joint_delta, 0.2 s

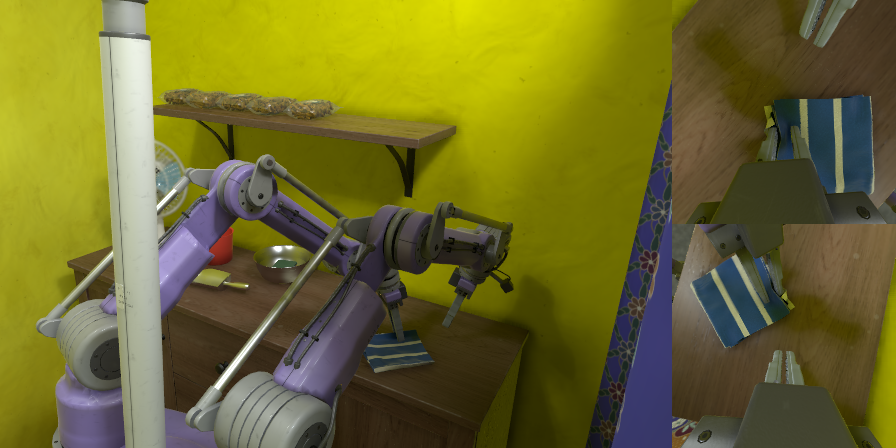R joints 5 56 106 18 90 -104, 656 -169 865, -5 31 -95, 99 14 -1, 6. L joints -18 48 124 7 73 -28, 607 -60 817, 17 -20 -97, -70 -71 2, 19. Torso joints 327. Camera -427 -512 1508, 80 50 -34, 53 -85 2

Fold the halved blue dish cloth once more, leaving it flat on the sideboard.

R500500500500500500502 L496497503491495504499
